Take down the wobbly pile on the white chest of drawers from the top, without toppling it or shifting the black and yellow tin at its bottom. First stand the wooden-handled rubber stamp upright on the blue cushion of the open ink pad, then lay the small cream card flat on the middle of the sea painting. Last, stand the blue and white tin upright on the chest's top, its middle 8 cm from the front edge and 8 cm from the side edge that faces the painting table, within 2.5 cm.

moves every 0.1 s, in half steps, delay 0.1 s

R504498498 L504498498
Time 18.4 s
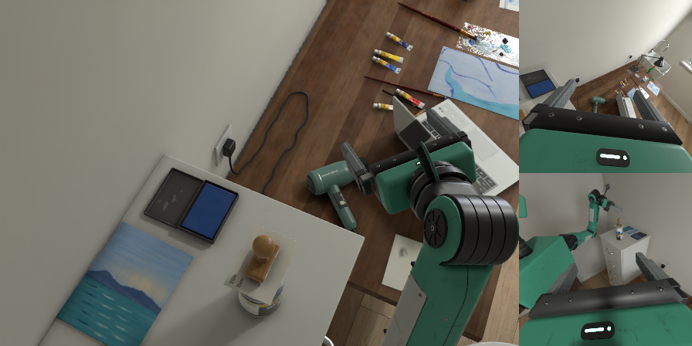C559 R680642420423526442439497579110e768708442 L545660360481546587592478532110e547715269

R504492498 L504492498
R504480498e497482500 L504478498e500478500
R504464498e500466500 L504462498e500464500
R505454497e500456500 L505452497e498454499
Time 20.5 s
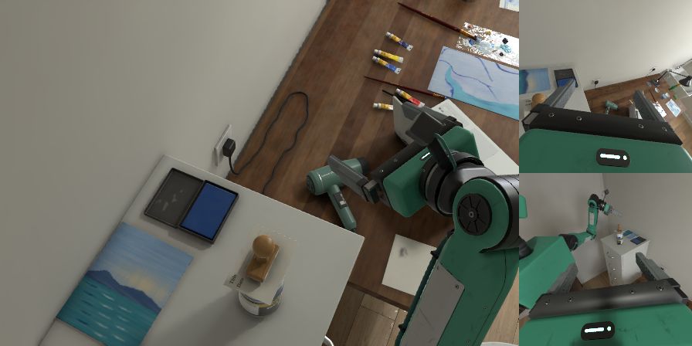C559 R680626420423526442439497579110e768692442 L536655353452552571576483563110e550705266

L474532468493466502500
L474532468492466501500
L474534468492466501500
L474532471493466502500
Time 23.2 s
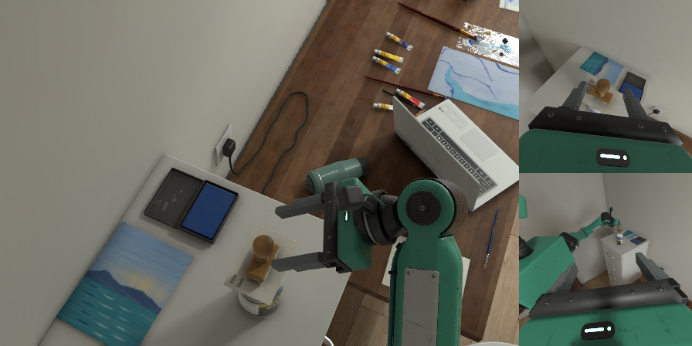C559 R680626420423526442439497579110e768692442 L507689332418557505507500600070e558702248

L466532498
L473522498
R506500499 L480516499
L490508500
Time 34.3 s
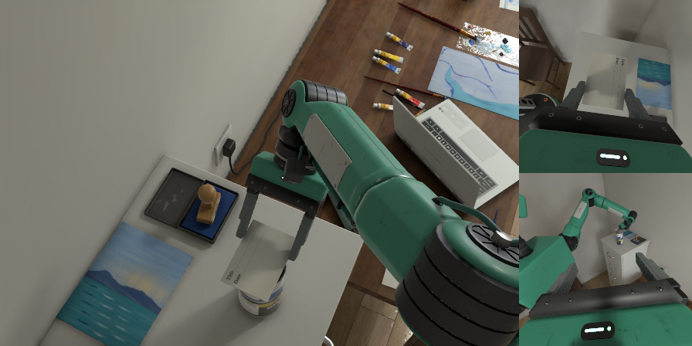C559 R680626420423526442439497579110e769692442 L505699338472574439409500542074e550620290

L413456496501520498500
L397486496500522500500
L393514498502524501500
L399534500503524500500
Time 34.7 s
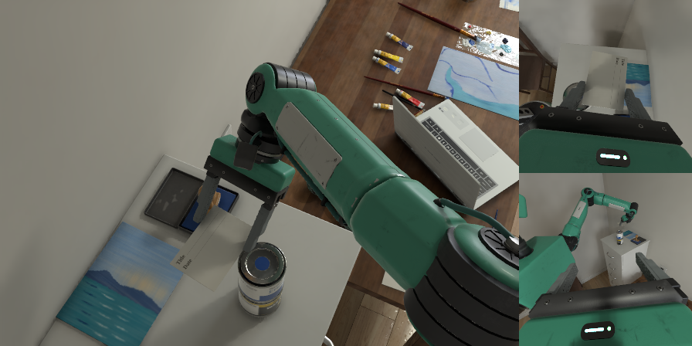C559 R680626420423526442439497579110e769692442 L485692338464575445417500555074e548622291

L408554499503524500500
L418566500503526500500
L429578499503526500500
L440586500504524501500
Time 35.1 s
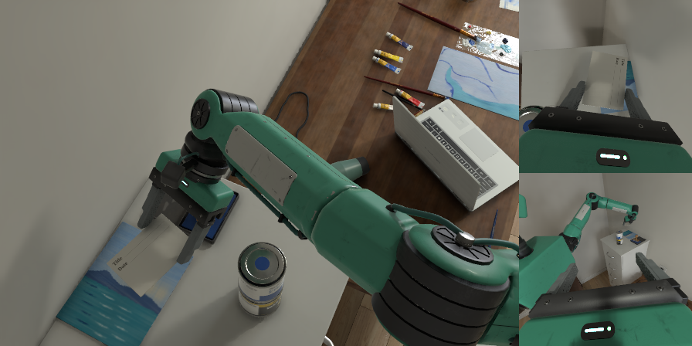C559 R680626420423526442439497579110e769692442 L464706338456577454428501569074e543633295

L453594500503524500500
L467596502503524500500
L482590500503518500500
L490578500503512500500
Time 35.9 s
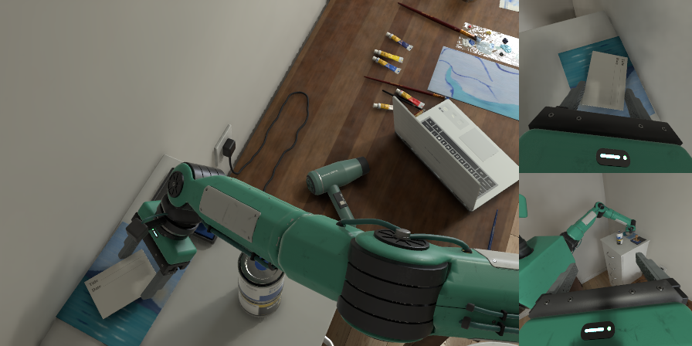C559 R680626420423526442439497579110e769692442 L452739339448578465444500583074e539647302

hold
hold
L504498498
L504502498
L503504500
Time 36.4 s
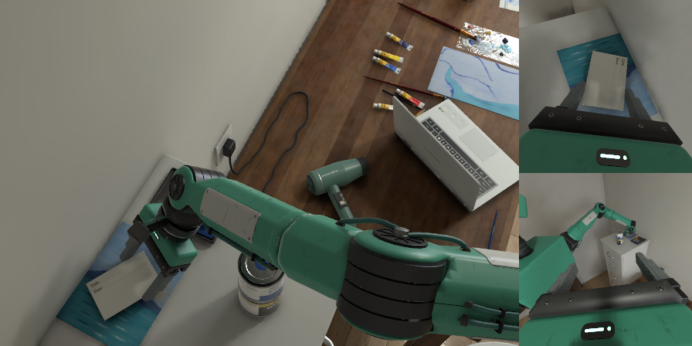C559 R680626420423526442439497579110e769692442 L452740339448578466444500583074e538647303

L504504501
L504504501
hold
hold
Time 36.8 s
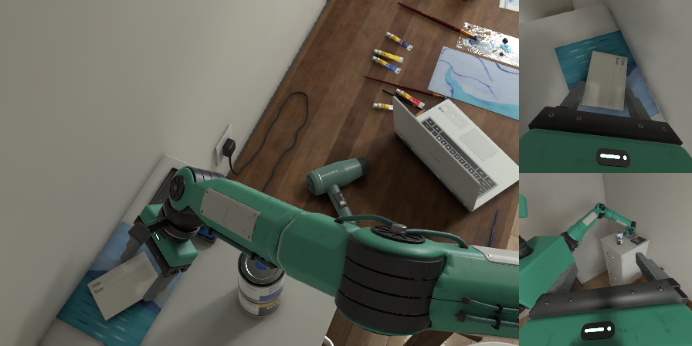C559 R680626420423526442439498579110e769692442 L452742339448578465444500583074e538648304

hold
hold
L505498497502500501514
L504498498502500501511
L503496497500500500500
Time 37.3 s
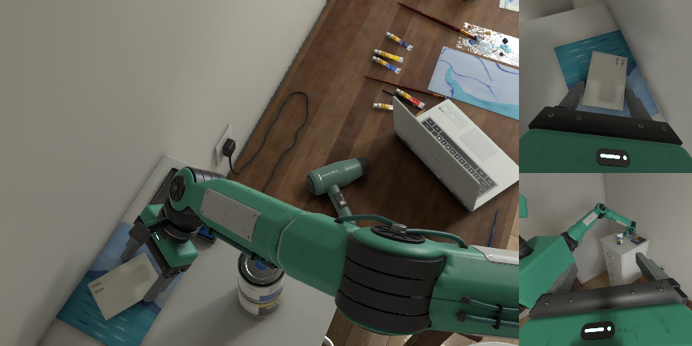C559 R680626420423526442439497579110e769692442 L452742339448578466444499583088e538648303

hold
L504490498
L507468501
L510442500e504484480
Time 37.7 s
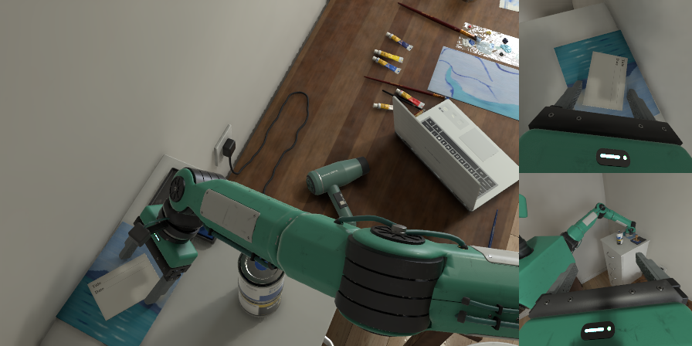C559 R680626420423526442439498579110e769692442 L452740339448579466444500583085e539647302

L517420498499502502500
L524406496497504503500
L534400499496508507500
L542400499495510509500
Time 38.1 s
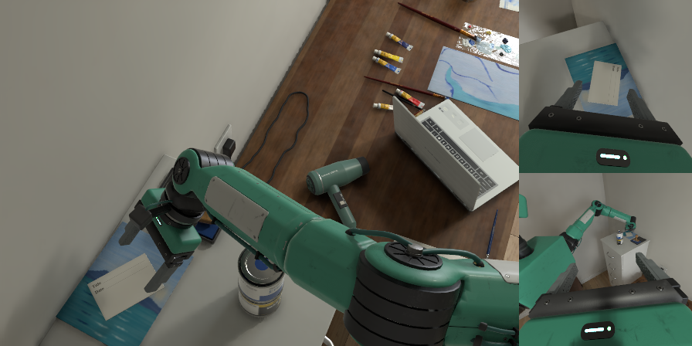C559 R680626420423526442439497579110e769692442 L456723340446577467447499585085e541639291

L554406498494510508500
L564414498495510506500
L575426497495510506500
L585438494495510509500
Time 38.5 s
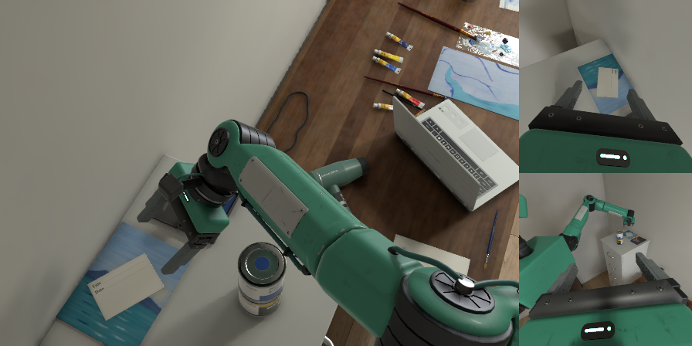C559 R680626420423526442439498579110e769692442 L468703340439573469454499589085e548627280

L592450492495510509500
L597462492495508506500e536446481
L603476494495510506500e534452487
L603492497496510507500e529462490
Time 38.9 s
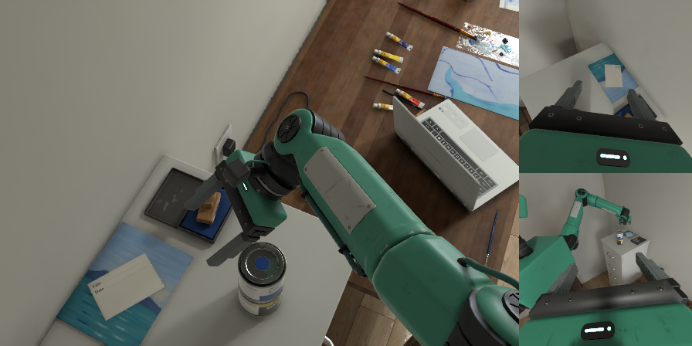C559 R680626420423526442439497579110e769692442 L488694338432568472462499592085e556615274

L600508494496510507500
L596520493496510507500
L583532493498508506500
L568538493497506503500
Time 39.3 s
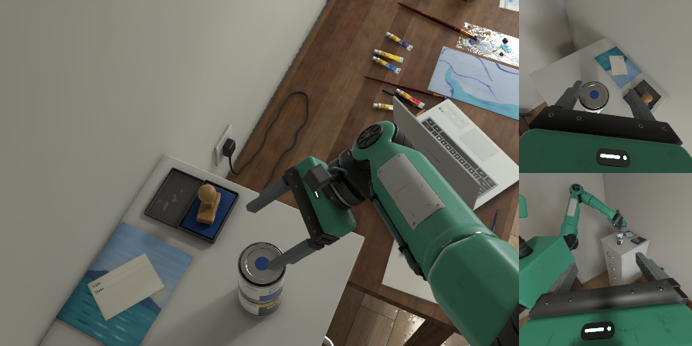C559 R680626420423526442439497579110e768692442 L509696338425562477469499595085e560612272

L549538494499504502500e486510520
L532534495499502502500
L518520497
hold
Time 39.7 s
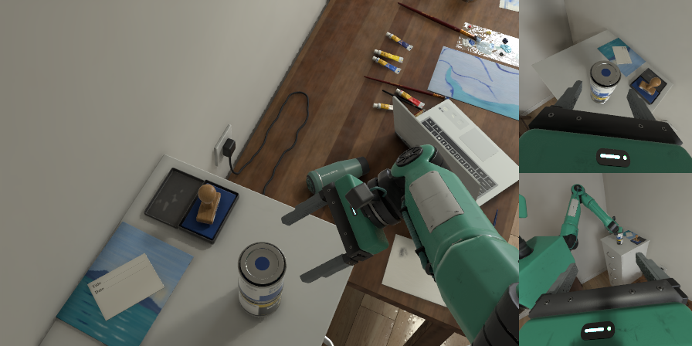C559 R680626420423526442439497579110e769692442 L518704337423560478472500596085e557614275

hold
hold
L482514490500500500515
L459530484
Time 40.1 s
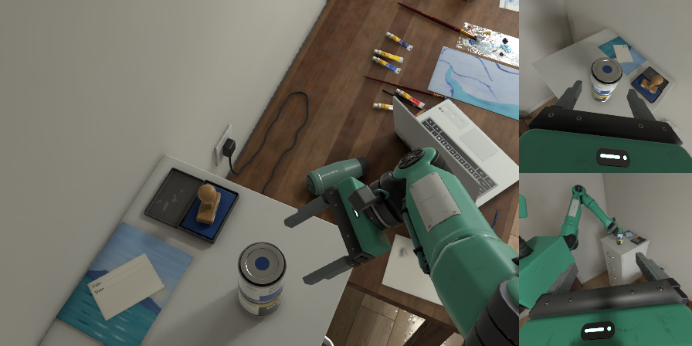C559 R680626420423526442439497579110e769692442 L517705337424561478472500596088e556615275

L447538482
L447538482e485522503
L457534483e486520504
L466528485e486520501
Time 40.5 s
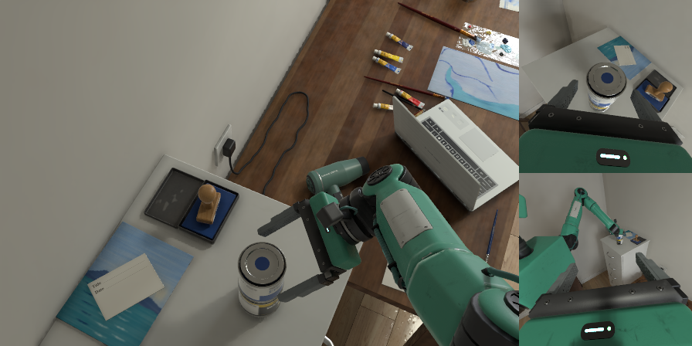C559 R680626420423526442439498579110e768692442 L505714333424561478472500596100e553620275

L475520490
L482514493
L491506495
L498500496
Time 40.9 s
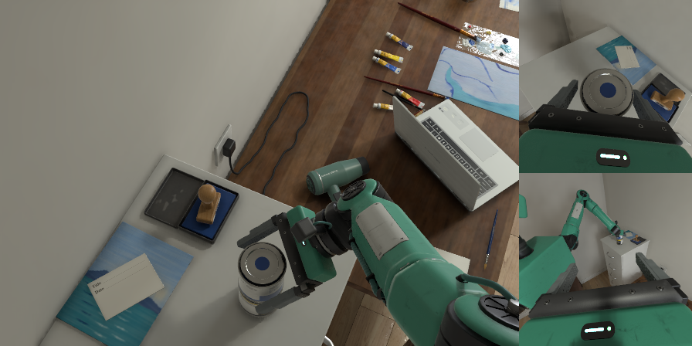C559 R680626420423526442439497579110e769692442 L499719331424561478472500596100e552623275

L503498497501502498500
hold
hold
L504496498500500500463
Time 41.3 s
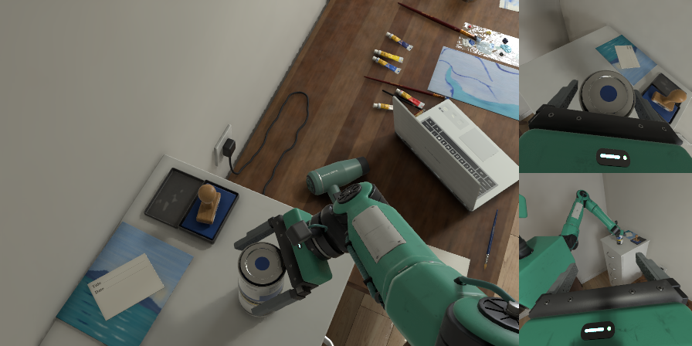C559 R680626420423526442439497579110e769692442 L499719331424561479473500596100e552622274

hold
hold
hold
L504498498
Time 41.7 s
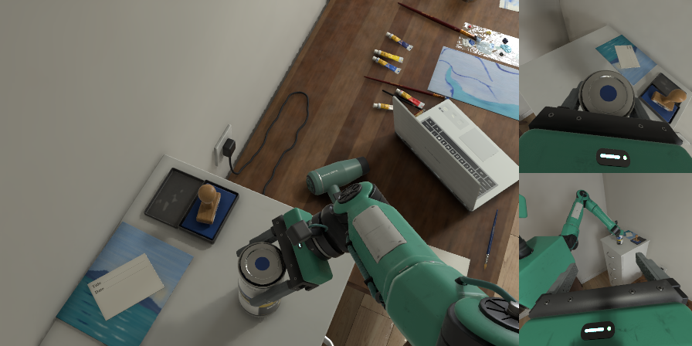C559 R680626420423526442439497579110e769692442 L499719331424561479473500596072e552622274

hold
L506494499
L511480506
L519466515
L539474535499506502500e497498513
L559488554499512502500e484514523
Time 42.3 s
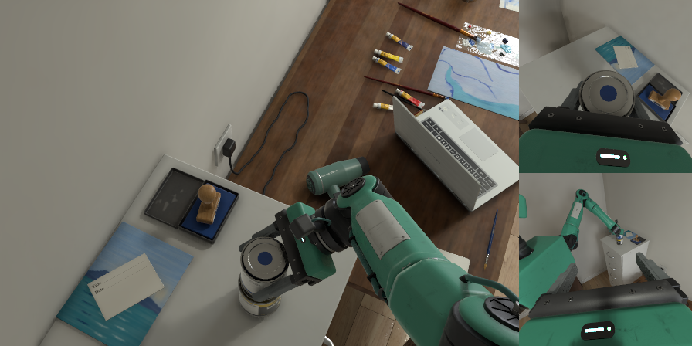C559 R680626420423526442439498579110e769692442 L502715334424561479473500596072e553621275

L570500566500514500500e474532528
L568512566502516501500e469542534
L555536556502516501500e464554538
L541556541500516500500e464560538
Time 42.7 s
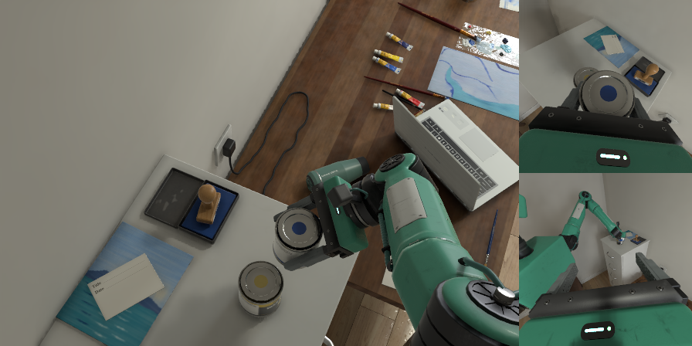C559 R680626420423526442439498579110e769692442 L516717348421561487484500599072e546629282

L525566520501512498500e472558528
L509562505501510498500e480550518
L503548497e485540511
L504536495e488532511
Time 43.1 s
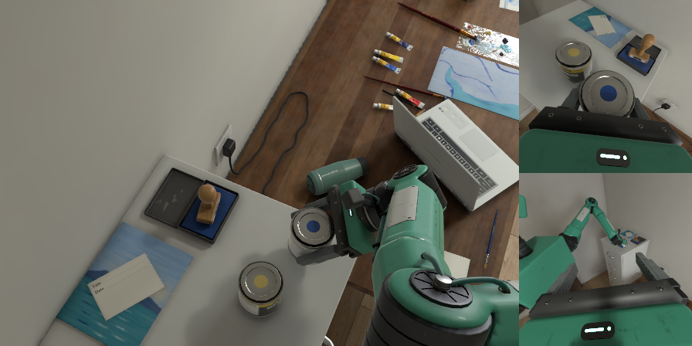C559 R680626420423526442439498579110e769692442 L520731353421561494492500600072e542640286

L505518497
L504502498
hold
hold
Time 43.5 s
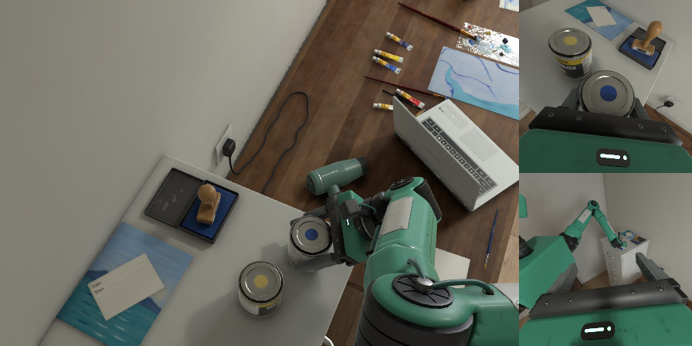C559 R680626420423526442439497579110e769692442 L520735353421561494493500600072e541642287

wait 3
L503496497
hold
hold
L504496498
L504500498
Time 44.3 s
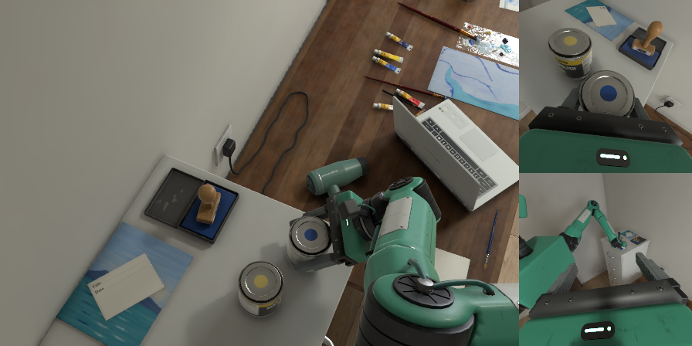C559 R680626420423526442439497579110e769692442 L520735352421561494493500600072e541642287

L504504498
L503504497
L503504497
L504504498
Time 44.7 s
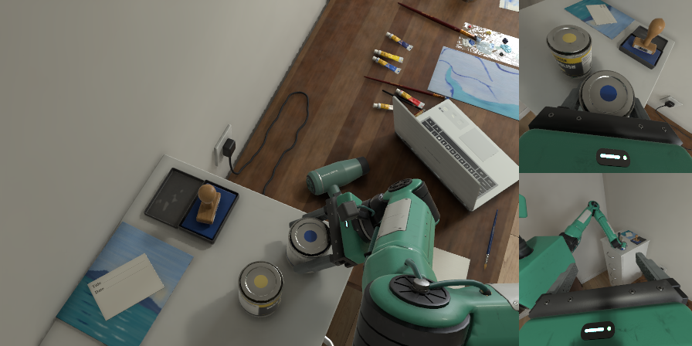C559 R680626420423526442439498579110e769692442 L519737352421561494493500600072e540644287

L504504498
L504496498
hold
L503496497
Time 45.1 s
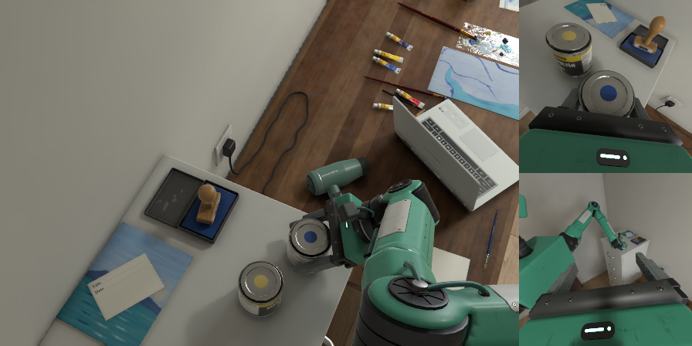C559 R680626420423526442439497579110e769692442 L520737352421561494493500600072e540644287

hold
hold
hold
L503496497500500500525
L504496498
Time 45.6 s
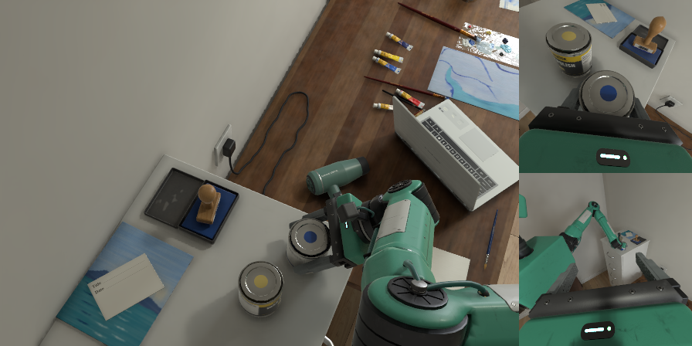C559 R680626420423526442439497579110e769692442 L519737352421561494493500600076e540644287

hold
hold
L503494497
L513476497
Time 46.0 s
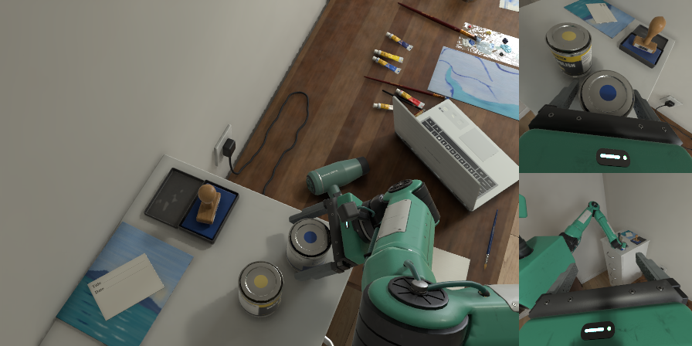C559 R680626420423526442439497579110e769692442 L520737352421561494493500600097e540644287

L524454499
L531430500e515458497
L534412499e522442495
L533402501e527438486
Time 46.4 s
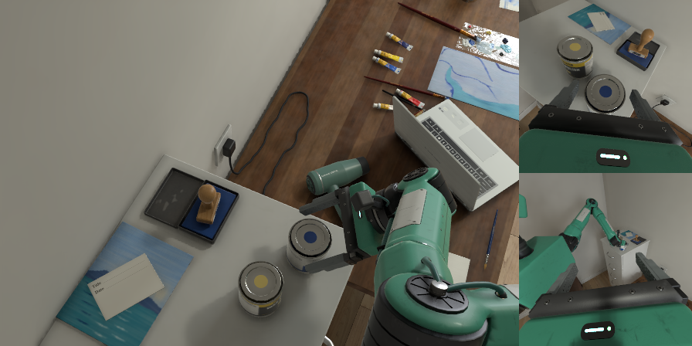C559 R680626420423526442439497579110e769692442 L525723353421561495493500600097e544634285

L528400500e529440480
L521408499e529446480
L517416498e528454482
L513430497e525464485
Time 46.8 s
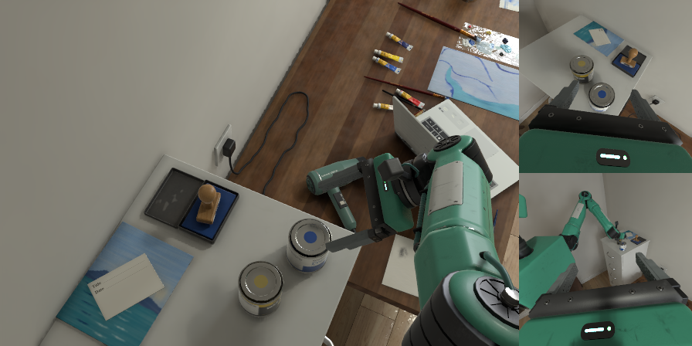C559 R680626420423526442439497579110e769692442 L530703353421561495493500600097e551622279

L510446498
L507468498
L504486498
hold
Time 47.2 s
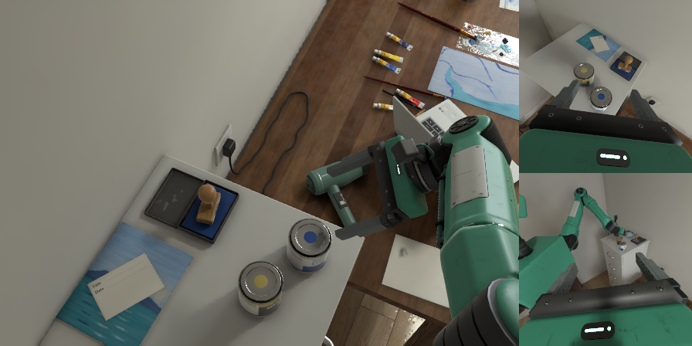C559 R680626420423526442439497579110e769692442 L532695353421562495493500600097e554618276

hold
hold
hold
hold
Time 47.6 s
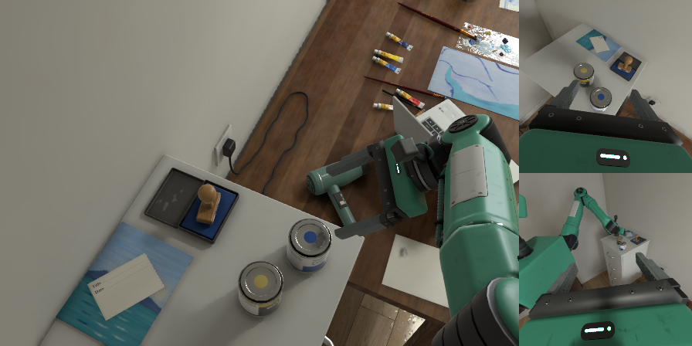C559 R680626420423526442439497579110e769692442 L531696353421561494493500600097e554618276

hold
hold
hold
hold
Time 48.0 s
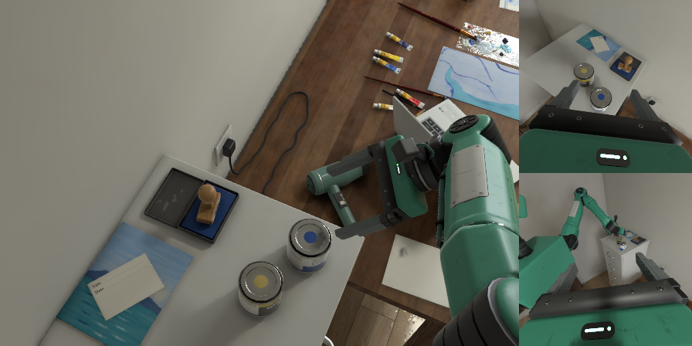C559 R680626420423526442439497579110e769692442 L532695353421561494493500600097e554618276

hold
hold
hold
hold
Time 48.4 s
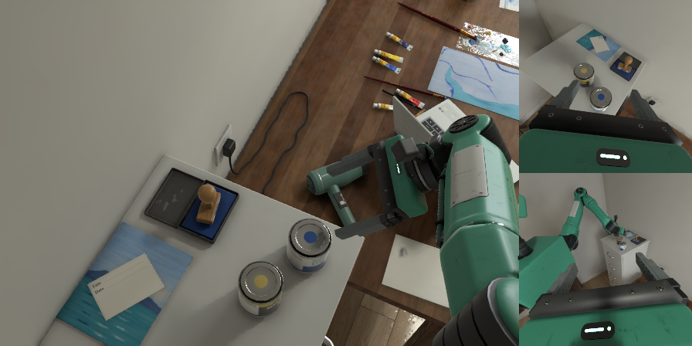C559 R680626420423526442439497579110e769692442 L531695353421561494493500600097e554618276

done
